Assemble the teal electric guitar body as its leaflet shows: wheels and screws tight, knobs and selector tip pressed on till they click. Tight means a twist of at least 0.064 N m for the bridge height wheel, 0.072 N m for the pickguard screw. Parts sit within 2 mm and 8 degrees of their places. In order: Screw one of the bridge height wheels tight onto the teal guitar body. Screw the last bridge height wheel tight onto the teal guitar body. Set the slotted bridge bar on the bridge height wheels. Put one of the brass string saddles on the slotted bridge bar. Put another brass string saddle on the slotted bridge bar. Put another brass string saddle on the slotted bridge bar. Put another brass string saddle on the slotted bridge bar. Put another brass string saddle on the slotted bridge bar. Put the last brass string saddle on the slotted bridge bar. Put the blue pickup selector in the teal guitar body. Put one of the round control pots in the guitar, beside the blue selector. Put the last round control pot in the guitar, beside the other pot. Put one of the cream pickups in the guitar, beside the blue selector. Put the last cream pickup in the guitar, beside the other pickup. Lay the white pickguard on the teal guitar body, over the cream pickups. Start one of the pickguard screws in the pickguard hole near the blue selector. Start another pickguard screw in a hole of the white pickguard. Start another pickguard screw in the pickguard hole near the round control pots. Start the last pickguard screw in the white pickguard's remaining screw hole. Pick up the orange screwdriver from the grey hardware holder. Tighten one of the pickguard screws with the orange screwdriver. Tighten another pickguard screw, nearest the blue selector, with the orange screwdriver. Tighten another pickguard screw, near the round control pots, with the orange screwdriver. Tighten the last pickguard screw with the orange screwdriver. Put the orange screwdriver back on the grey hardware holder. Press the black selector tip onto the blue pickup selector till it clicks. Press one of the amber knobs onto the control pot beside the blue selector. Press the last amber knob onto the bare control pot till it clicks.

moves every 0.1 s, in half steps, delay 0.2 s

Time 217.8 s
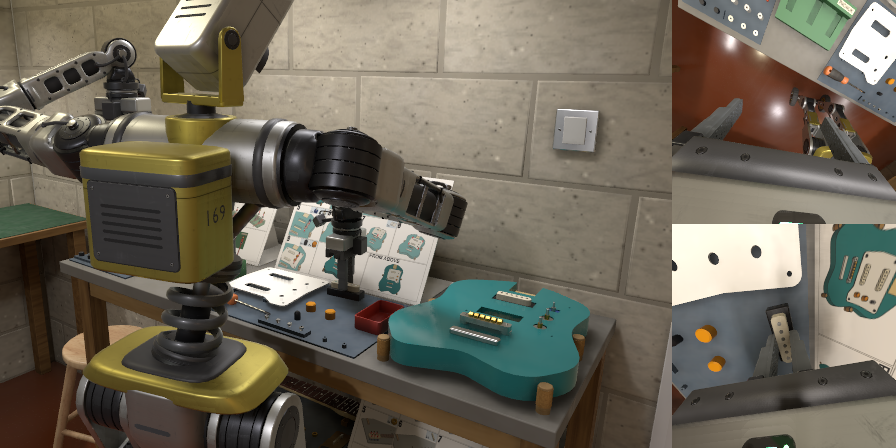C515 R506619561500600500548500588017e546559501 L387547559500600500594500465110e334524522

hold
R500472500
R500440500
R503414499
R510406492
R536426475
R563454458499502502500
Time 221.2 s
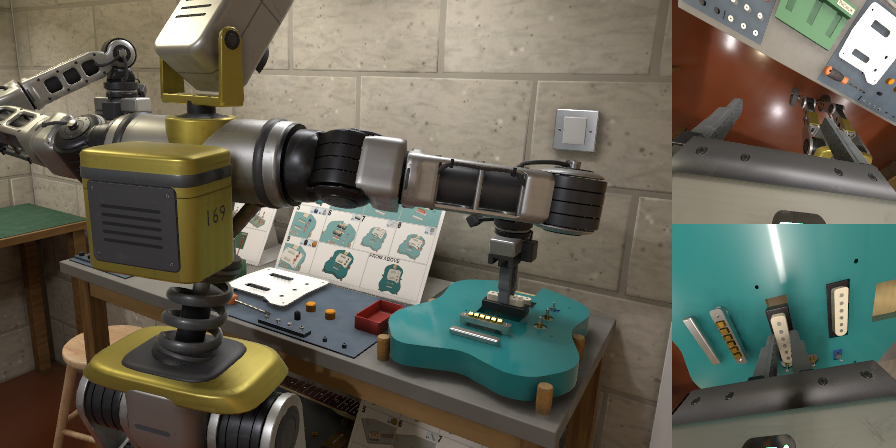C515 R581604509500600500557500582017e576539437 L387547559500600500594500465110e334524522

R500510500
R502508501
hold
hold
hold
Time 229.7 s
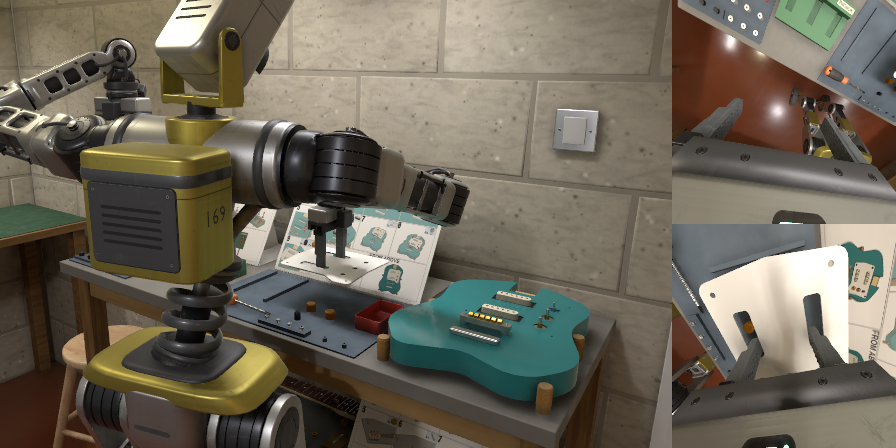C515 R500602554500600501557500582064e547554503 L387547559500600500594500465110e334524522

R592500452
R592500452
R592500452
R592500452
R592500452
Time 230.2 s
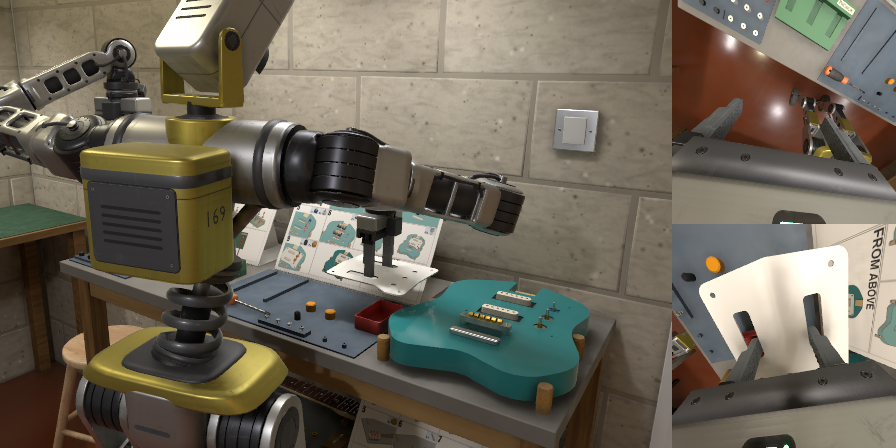C515 R525602540500600500557500582064e565552483 L387547559500600500594500465110e334524522

R591500449
R591500449
R592498452
R593498455
R593500459
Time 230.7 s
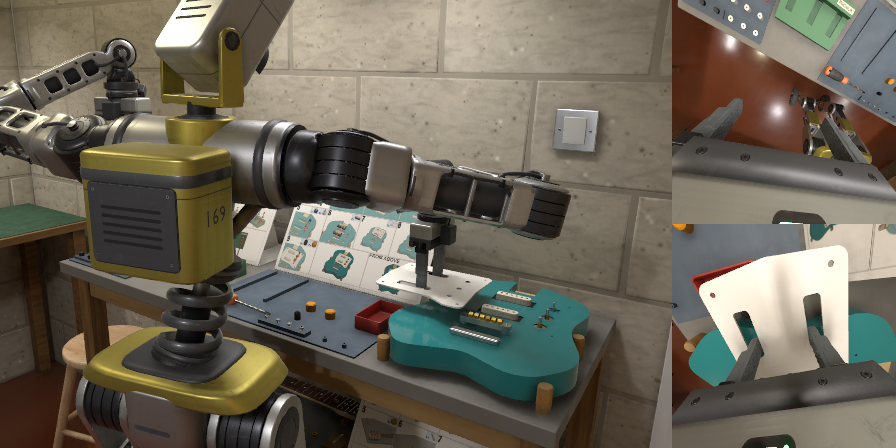C515 R551602527500600500557500582064e574547461 L387547559500600500594500465110e334524522

R587502469
R580502479
R576502488
R574502492
R569502494
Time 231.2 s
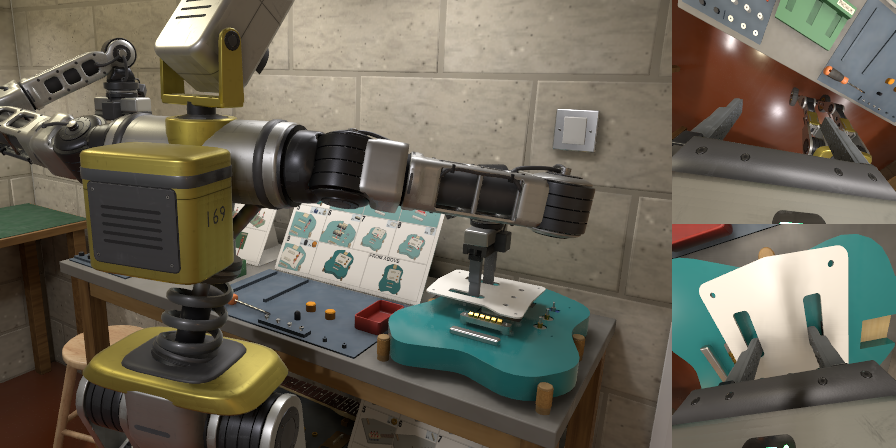C515 R574603518500600500557500582064e576543446 L387547559500600500594500465110e334524522

R559502496
R536500499
hold
hold
hold
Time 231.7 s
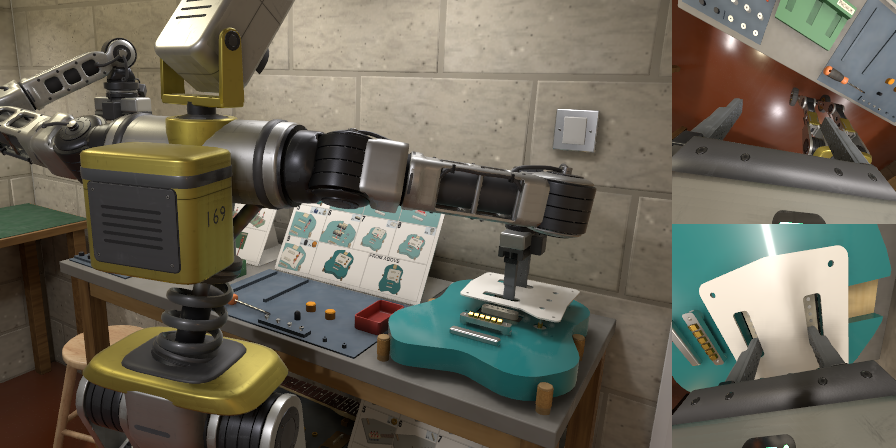C515 R589603517500600500557500582064e577542446 L387547559500600500594500465110e334524522

hold
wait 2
R500510500
R500520500
R500522500
R500516500
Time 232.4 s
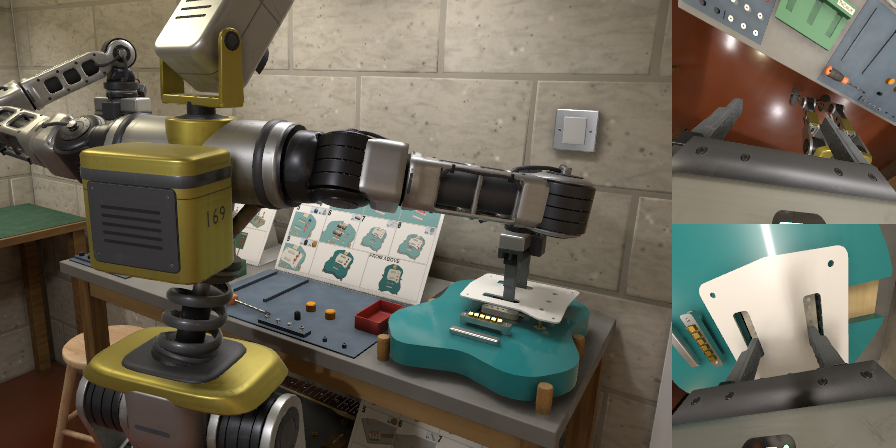C515 R589605517500600500557500582064e577542446 L387547559500600500594500465110e334524522

R500514500
R500512500
R500508500
hold
hold
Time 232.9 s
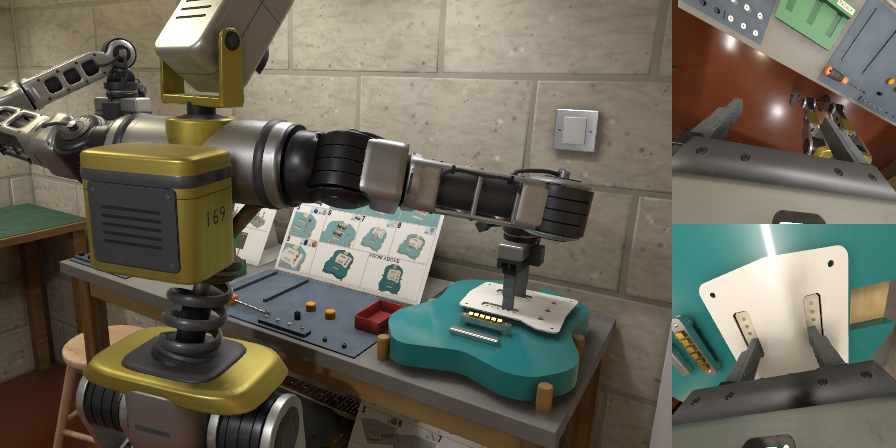C515 R589609517500600500557500582064e576544446 L387547559500600500594500465110e334524522

R501502498500500500514
R501502498500500500506
hold
hold
hold
hold
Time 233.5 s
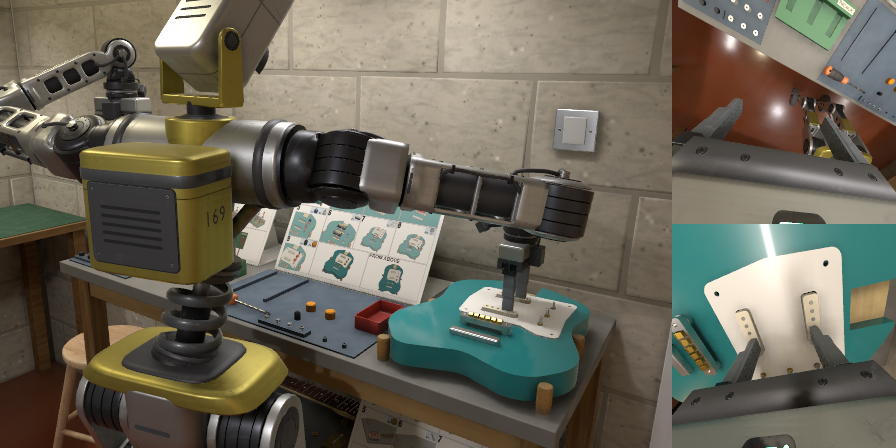C515 R589609517500600500557500582070e576544446 L387547559500600500594500465110e334524522

R500494500
R500480500
R499468502
R499464502
R500474500
R500488500
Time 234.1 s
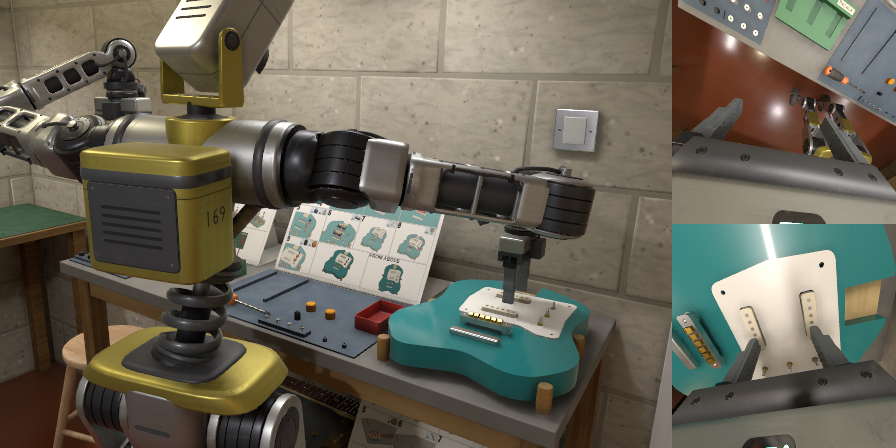C515 R589604517500600500557500582070e576543446 L387547559500600500594500465110e334524522

hold
hold
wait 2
R465500499500492500495
R428500500500482500490
R407500497500476500500
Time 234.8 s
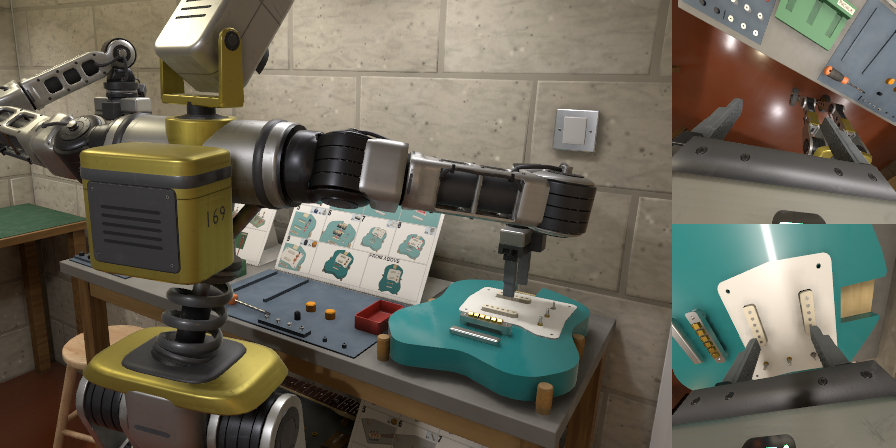C515 R588602517500600500557500582070e577542446 L387547559500600500594500465110e334524522

R400500498500474500495
R397500499499474502500
R395500498499474502494
R395500498500474500500e499506526
R395500498500474500495
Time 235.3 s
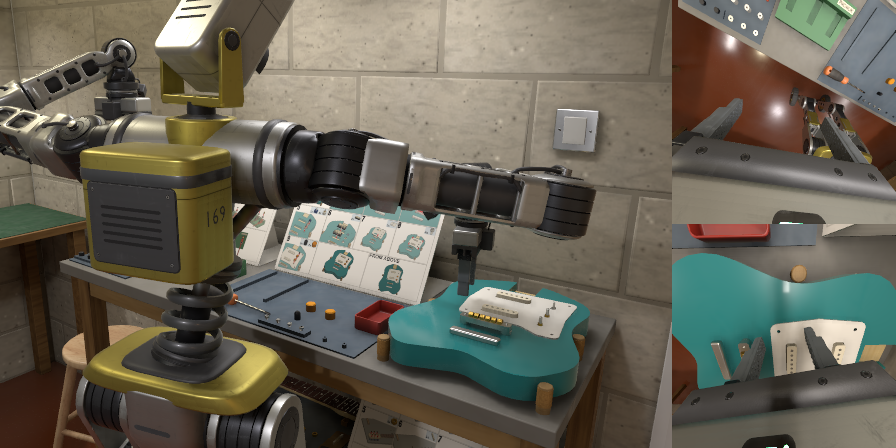C515 R562602516500600500536500593049e576543445 L387547559500600500594500465110e334524522

R397500499499474502500
R398500497499474502494
R398500497499474502500
R395500498500474500495
R397500499500474500500
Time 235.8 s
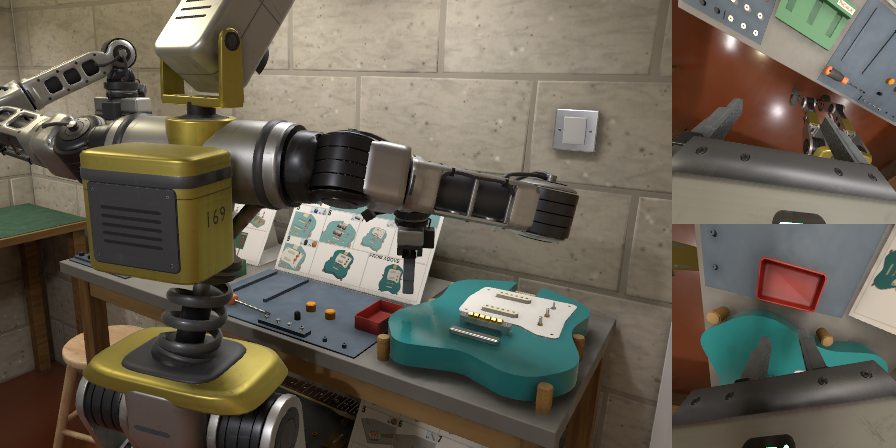C515 R533602516500600500512500599038e575547456 L387547559500600500594500465110e334524522

R397500499499474502495
R397500499499474502500
R395500498500474500494
R395500498500474500500
R397502499500474500495
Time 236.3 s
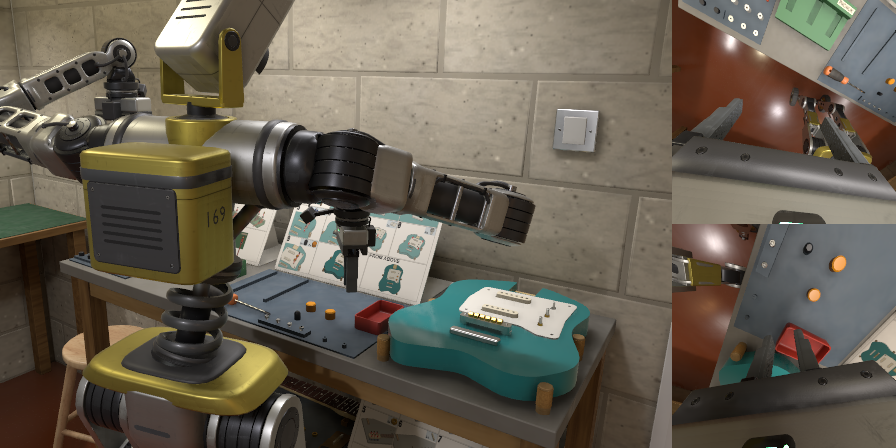C515 R504602516500600500487500599022e567555476 L387547559500600500594500465110e334524522

R402516497500474500500
R413530498500478500500
R445546499501486503500
R478554501
R496538500
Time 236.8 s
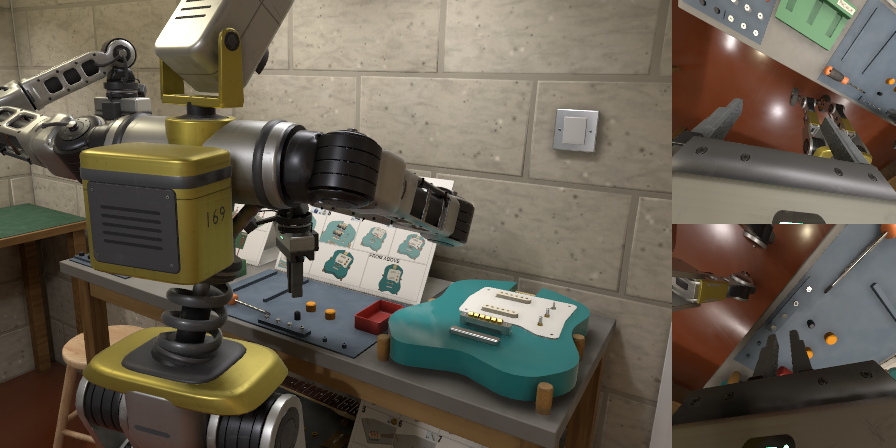C515 R479606515501600500465500594017e549562497 L387547559500600500594500465110e334524522

hold
hold
hold
hold
R501520498
R502538496
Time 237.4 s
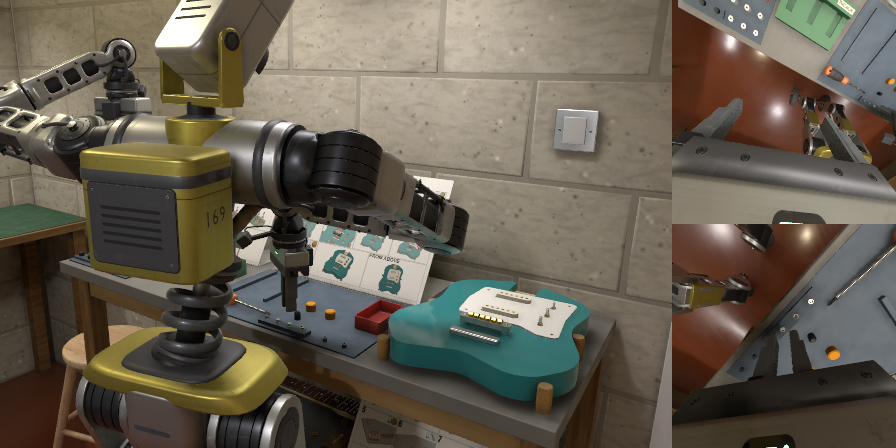C515 R477613515500600500464500593017e547565497 L387547559500600500594500465110e334524522

R503540497
R503532499
R500518500
hold
hold
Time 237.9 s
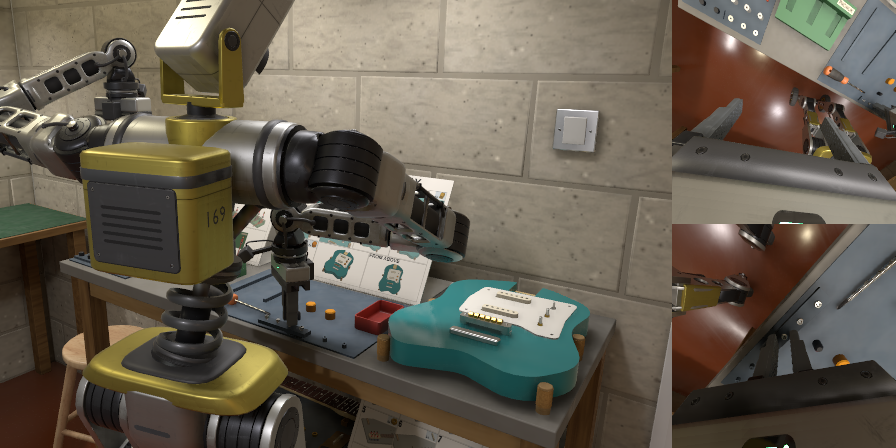C515 R478621515500600500464500593017e547568494 L387547559500600500594500465110e334524522

R500498500500500500483
hold
hold
hold
hold
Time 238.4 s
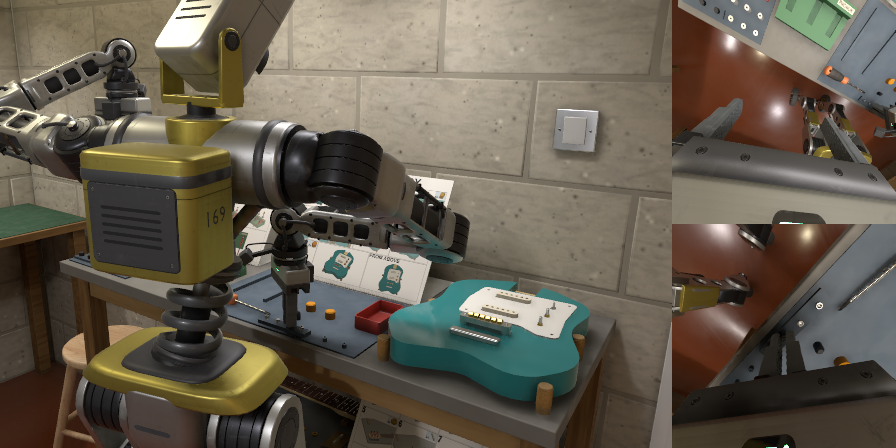C515 R478621515500600500464500593008e547569494 L387547559500600500594500465110e334524522

hold
R500472500
R502438501
R504414500
R513408500e514432526
R546428501498498499500e543432498
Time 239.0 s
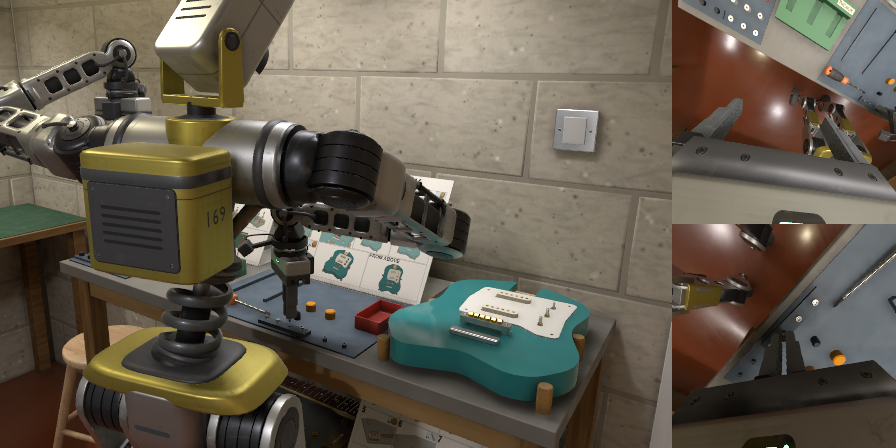C515 R478614515499600501464499593008e547566496 L387547559500600500594500465110e334524522

R580458503e566450457
R599482504498498499500
R604494503500496500500
R604500503500496500500
R606502504501496498500
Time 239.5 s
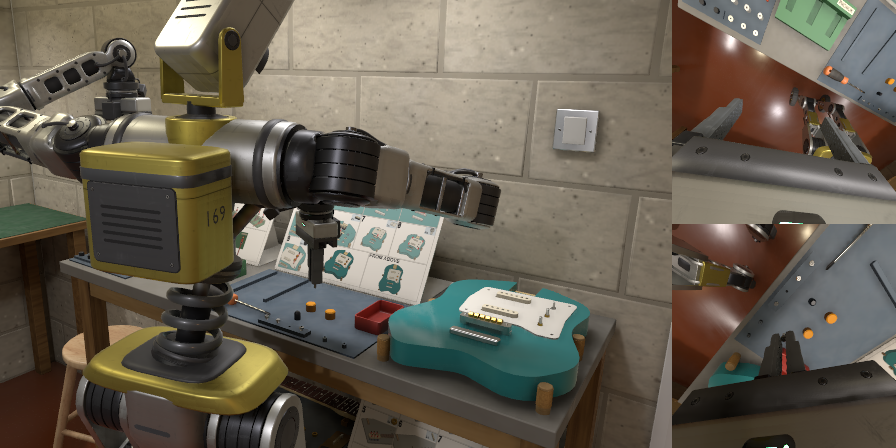C515 R493598516500600500463500593008e560552490 L387547559500600500594500465110e334524522

R606502504
R606500504498496499500
R604500503498496499500
R606500504500496500500
R607500503
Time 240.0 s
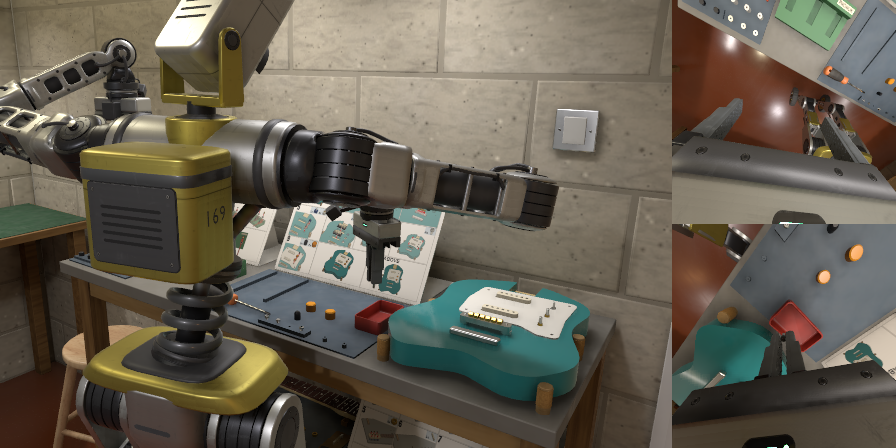C515 R522598516500600500459500591008e573546466 L387547559500600500594500465110e334524522

R604500503501496498500
R604500503501496498500
R606500504500496500500
R606500504500496500500
R604500503
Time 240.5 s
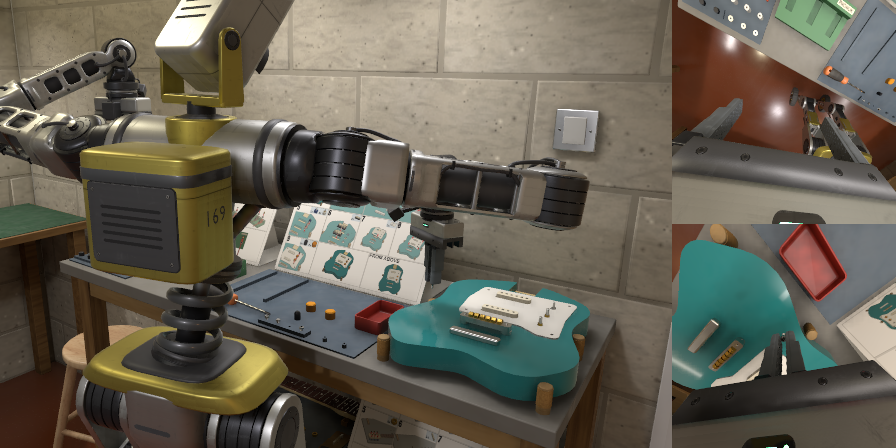C515 R551598517500600500456500590008e577541450 L387547559500600500594500465110e334524522

R604500503501496498500
R606500504
R606500504501496498500
R605500506
R605500506501496498500
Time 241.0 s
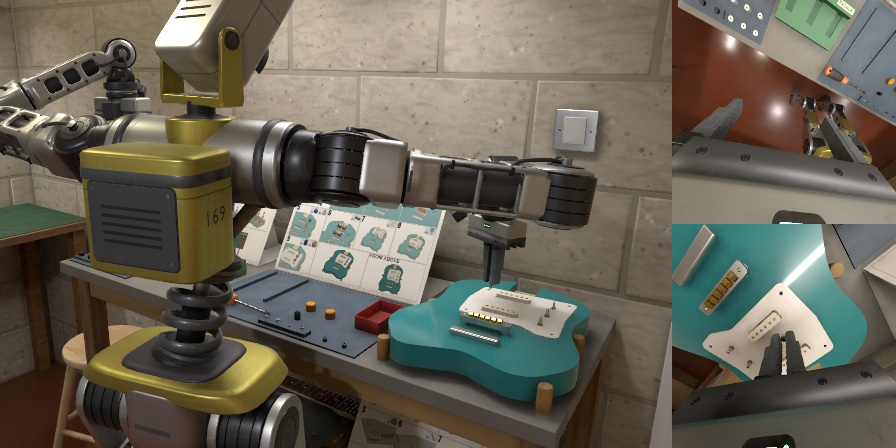C515 R580599518499600500454500589008e577539446 L387547559500600500594500465110e334524522

R603500505499496497500
R605500506499496497500
R600506506501496498500
R571526504
R539542502499498497500
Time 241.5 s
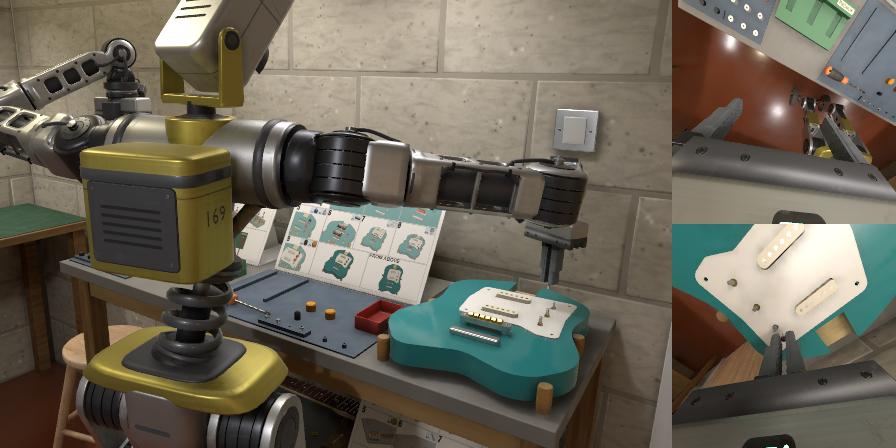C515 R609599519499600500451500587008e576541455 L387547559500600500594500465110e334524522

R516532503
R504512502
R500502500500500500500
hold
hold
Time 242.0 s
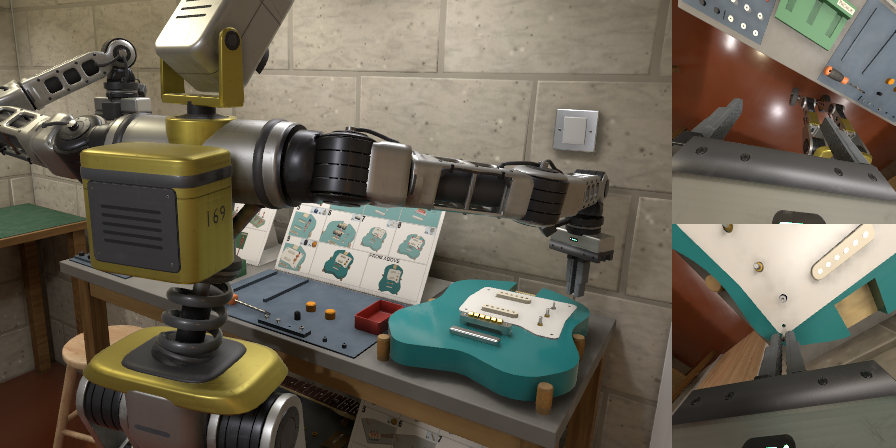C515 R620605520500600500449500586008e574543464 L387547559500600500594500465110e334524522

hold
R492506498
R486512496
R491514496
R496512498
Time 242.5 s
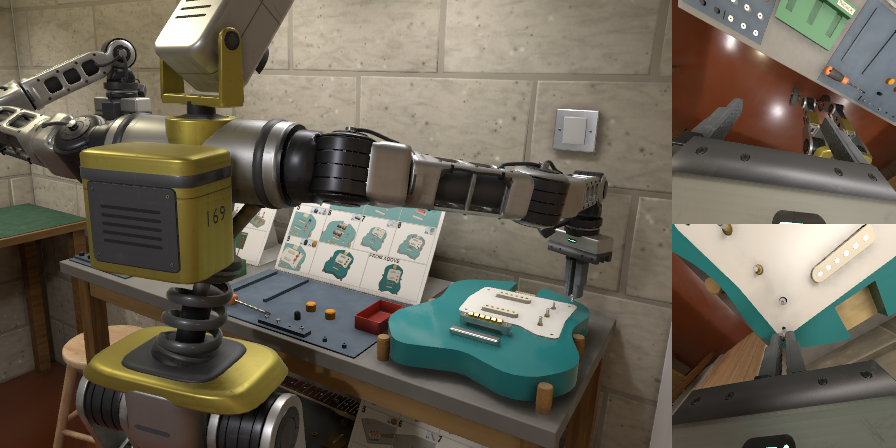C515 R619606519500600500449500586008e575543463 L387547559500600500594500465110e334524522

R499512497
R501510498
R502506501
hold
R500500500
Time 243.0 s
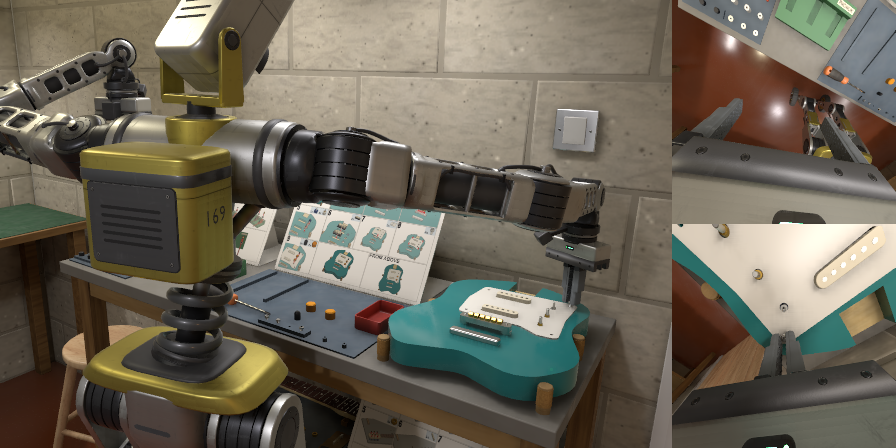C515 R618609518500600500449500586008e575545462 L387547559500600500594500465110e334524522

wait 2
R500504500
R500508500500508500500
R500508500500546500500
R500504500500586500500
R500502500500604500500
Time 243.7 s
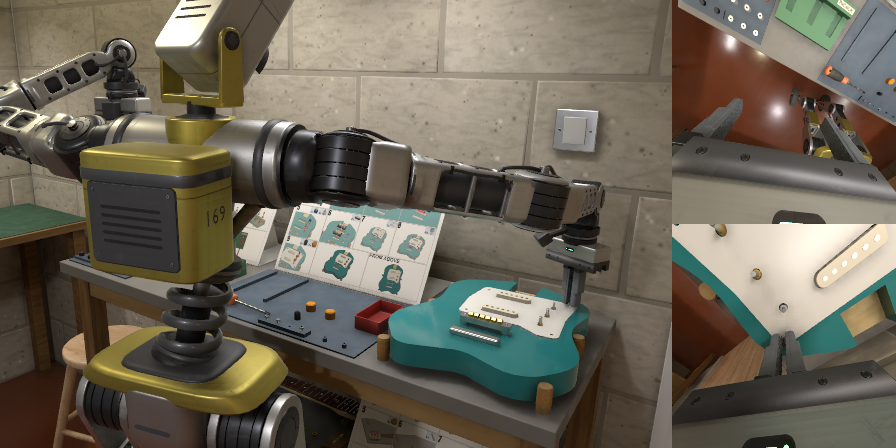C515 R618610519500600500451500587008e575545462 L387547559500600500594500465110e334524522

R500502500500608500500
R500502500500610500500
R500502500500610500500
R500502500500608500500
R500502500500608500500
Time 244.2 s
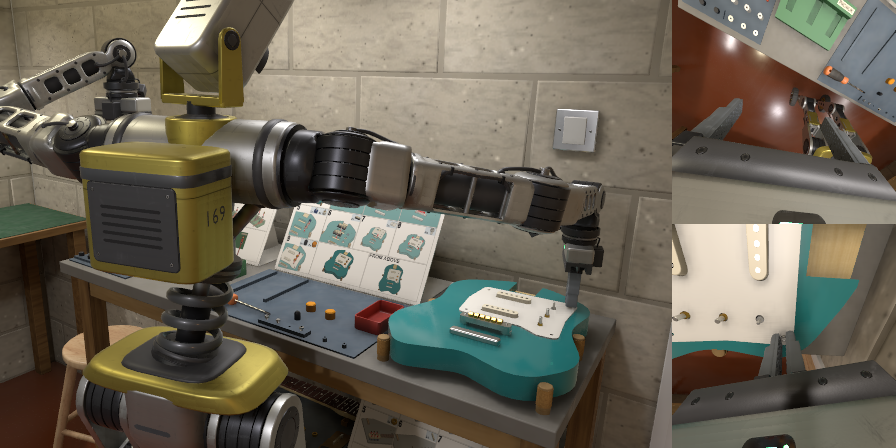C515 R618610519500600500541500591008e574545462 L387547559500600500594500465110e334524522

R500502500500610500500
R500502500500610500500
R500502500500608500500
R500502500500608500500
R500502500500608500500
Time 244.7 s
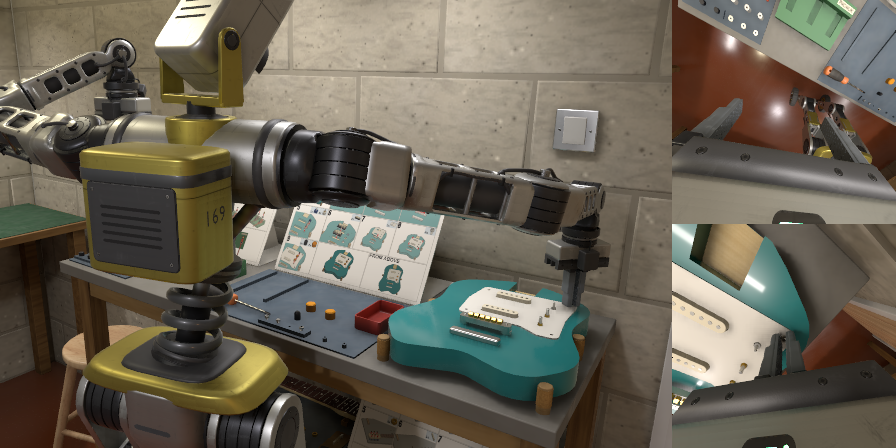C515 R618610519500600500599500512008e574546462 L387547559500600500594500465110e334524522

R500502500500610500500
R500502500500610500500
R500502500500608500500e502496501
R500502500500608500500
R500502500500610500500
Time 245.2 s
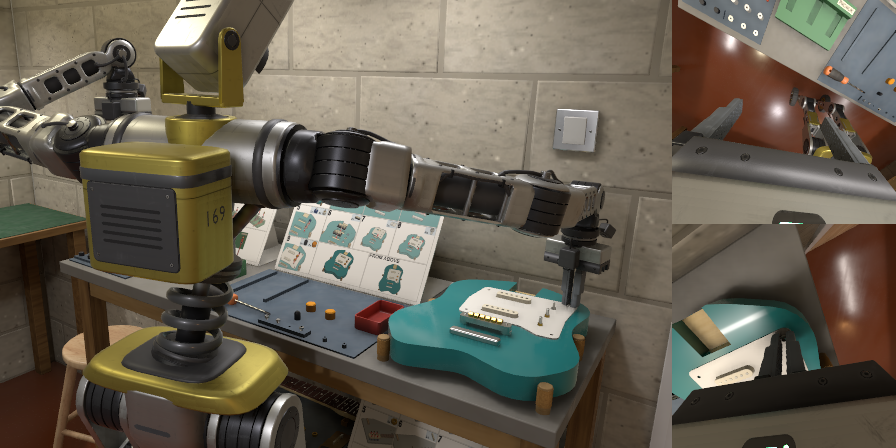C515 R618610519500600501561500421008e574547461 L387547559500600500594500465110e334524522

R500502500499610502500
R500502500499608502500
R500502500500608500500
R500502500498610499500
R500502500500610500500
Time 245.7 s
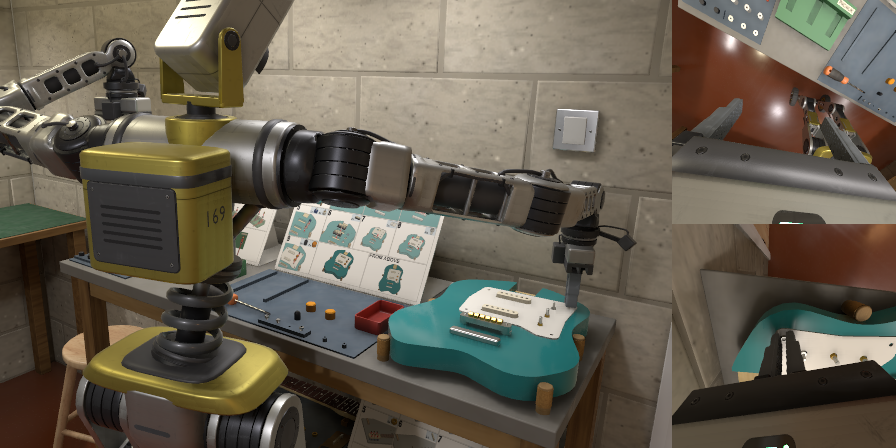C515 R618610519500600500464500407008e574546462 L387547559500600500594500465110e334524522

R500502500500608500500
R500502500500608500500
R500502500500602500500
R500502500500564500500
hold
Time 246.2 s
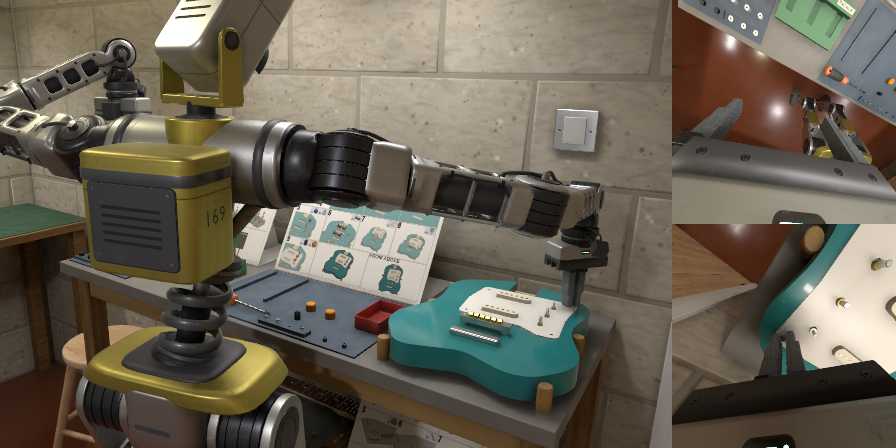C515 R618610519500600500401500483008e574547462 L387547559500600500594500465110e334524522

hold
hold
R500502500499500502514
R500502500499500502509
R500502500500500500500
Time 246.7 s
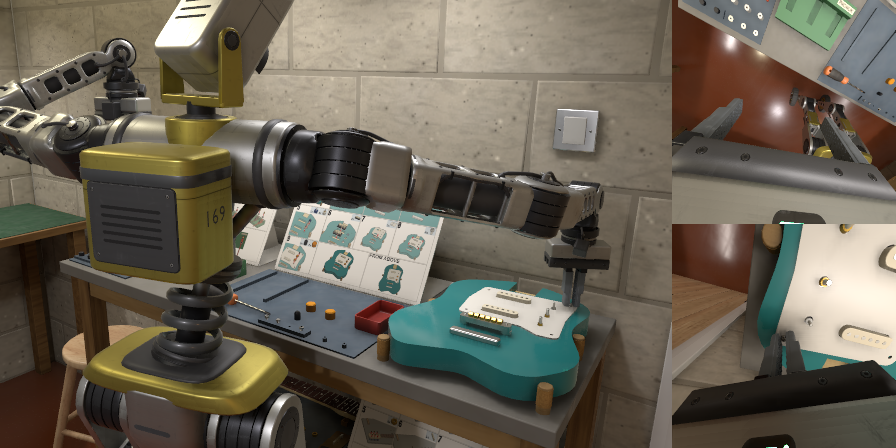C515 R618610519500600500401500511008e574547462 L387547559500600500594500465110e334524522

hold
R500484500
R496460500
R474452499500482500500
R441464495500452500500
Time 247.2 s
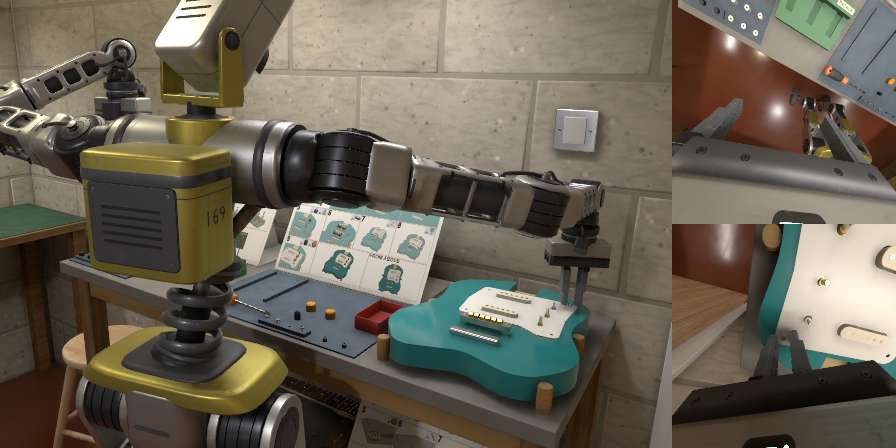C515 R618608519500600500401500512017e574547462 L387547559500600500594500465110e334524522

R413484493500430500500
R400496492499422502500
R395500494499420502500
R395500494499420502500
R395502494499418502500
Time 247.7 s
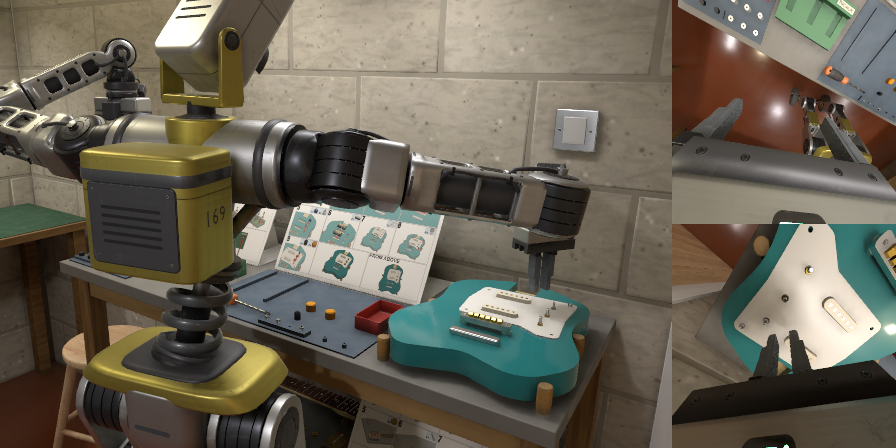C515 R598602517501600500409501459017e576543450 L387547559500600500594500465110e334524522

R395502494499418502500
R395502494499418502500e501494494
R395500494499420502500
R395500494499420502500
R395500494499420502500
